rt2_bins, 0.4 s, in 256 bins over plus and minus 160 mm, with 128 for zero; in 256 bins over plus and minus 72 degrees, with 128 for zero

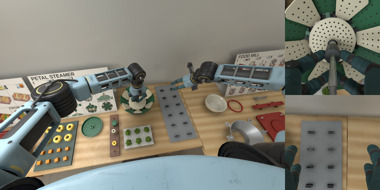R 495 -319 174, 42 2 -91, 4 -100 0, 112, tips 18 -66 131, 19 65 131, -19 65 132, -19 -65 131. L 474 -38 121, 0 0 -100, 25 -97 0, 19, tips 19 18 130, 19 -18 131, -19 -5 126, -19 6 126. Base. Head -9 57. Camera 123 -13 705, 53 -8 -84, -15 -99 0

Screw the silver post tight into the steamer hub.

0 128 128 128 128 128 128 0 128 128 128 128 128 128 128 128 128 128 128 128 128 132 128 128 127 98 245 128 128 128 128 128 128 128 128 128 128 128 128 128 128 128 128 128
